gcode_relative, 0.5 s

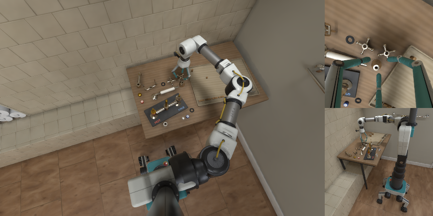R 646 -345 847, 1 0 -100, -9 -100 0, 56, tips 0 -34 199, 30 17 199, -30 17 200. Base. Camera 87 -26 1814, 34 -10 -93, -30 -95 0

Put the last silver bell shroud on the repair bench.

G91 G1 X-87.5 Y41.2 Z57.4 A-0.1 B0.1 C-3.4 S55.8
